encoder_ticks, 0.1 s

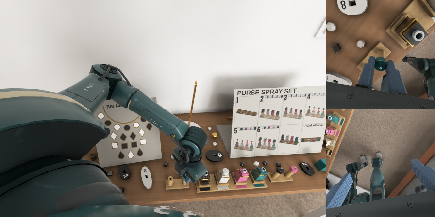R joints -21 137 35 115 -49 77 -137, 373 -242 413, 0 0 -100, 0 -100 0, 110. L joints 70 46 -105 118 -118 72 -116, 335 167 69, 0 0 -100, -25 -97 0, 21. Torso joints 449. Base. Head 42 42. Camera 91 56 624, 55 50 -67, 67 -74 0
1811,3602,2442,3362,1495,2923,493,110,2843,2571,850,3394,710,2866,732,21,449,0,0,2048,2526,2526

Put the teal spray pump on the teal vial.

1811,3602,2442,3362,1495,2923,493,110,2883,2588,875,3435,756,2906,733,0,449,0,0,2048,2525,2526
